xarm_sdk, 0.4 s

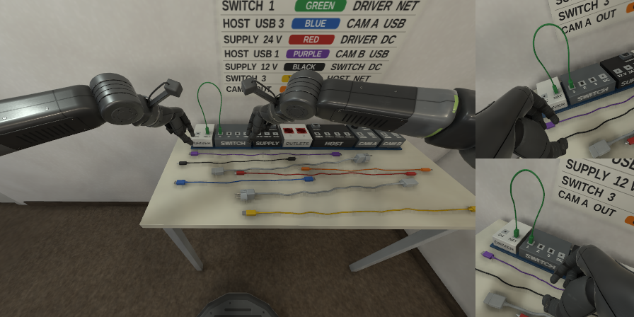R 578 -35 164, 1 37 -93, 100 2 2, 10, tips 16 29 123, 16 64 124, 6 43 73, -10 41 65, -21 39 59. L 570 150 164, 5 -36 -93, -100 -7 -3, 13, tips 15 -26 124, 16 -66 125, 7 -43 74, -10 -40 66, -22 -39 60. Base. Head 0 35. Camera 164 1 468, 71 0 -70, 0 -100 0
right.set_servo_cartesian([578.0, -35.3, 164.0, 178.7, -21.9, 91.4])
right.set_gripper_position(85)
right.move_thumb(15.6, 28.8, 123.2)
right.move_index(15.8, 63.7, 124.5)
right.move_middle(5.8, 43.2, 73.5)
right.move_ring(-9.8, 40.5, 65.4)
right.move_little(-21.0, 39.0, 59.0)
left.set_servo_cartesian([569.5, 150.2, 164.0, -178.2, -21.5, -86.4])
left.set_gripper_position(115)
left.move_thumb(15.3, -26.4, 124.2)
left.move_index(15.6, -65.7, 125.3)
left.move_middle(6.6, -43.1, 73.9)
left.move_ring(-10.1, -40.2, 66.1)
left.move_little(-21.6, -38.7, 59.7)
base.move(0.0, 0.0, 0.0)
head.move(0.1, 35.0)

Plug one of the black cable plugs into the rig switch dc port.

right.set_servo_cartesian([603.9, -119.8, 147.2, 178.6, -2.6, 92.4])
right.set_gripper_position(123)
right.move_thumb(15.0, 26.2, 123.8)
right.move_index(15.2, 67.2, 125.0)
right.move_middle(6.3, 43.2, 74.6)
right.move_ring(-9.7, 40.4, 65.7)
right.move_little(-21.1, 39.5, 59.3)
left.set_servo_cartesian([587.1, 178.1, 147.1, -178.2, -2.2, -86.8])
left.set_gripper_position(128)
left.move_thumb(14.4, -25.8, 124.1)
left.move_index(14.6, -67.3, 125.2)
left.move_middle(6.6, -43.1, 74.0)
left.move_ring(-10.1, -40.2, 65.6)
left.move_little(-21.4, -38.7, 59.7)
base.move(0.0, 0.1, 0.0)
